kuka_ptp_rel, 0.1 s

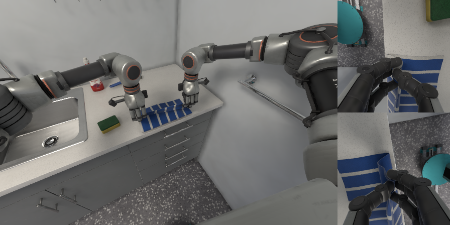R joints 109 39 -122 82 -72 73 30, 598 -255 229, -1 0 -100, -99 -12 1, 0, tips 0 -8 145, 23 -2 145, 0 9 148, -23 -3 146. L joints 91 11 -91 73 -89 90 69, 567 -2 238, -1 0 -100, 99 12 -1, 0, tips 0 7 145, 23 4 143, 0 -9 149, -23 3 144. Torso joints 725. Base. Camera 128 -22 683, 68 -19 -71, -27 -96 0

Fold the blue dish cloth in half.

R: PTP_REL {A1 -1.17, A2 -1.34, A3 0.33, A4 -2.98, A5 0.41, A6 0.07, A7 -1.46}
L: PTP_REL {A1 -0.41, A2 -0.68, A3 -0.16, A4 -2.88, A5 -0.26, A6 -0.34, A7 -2.19}
